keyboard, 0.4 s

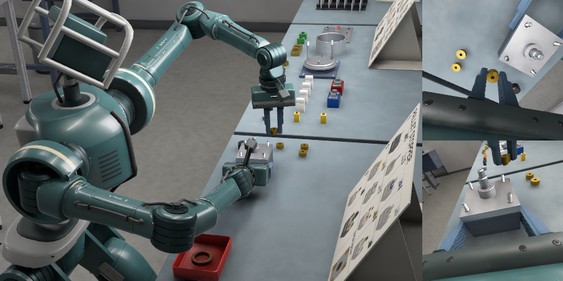R 47 916 1610, 22 30 93, 97 0 -23, 84. L 111 852 1691, 0 100 0, -100 0 -2, 20. Base. Camera 943, -3 46 89, 100 7 0

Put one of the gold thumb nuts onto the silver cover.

R> x10 L> a18 r2 s27 x20
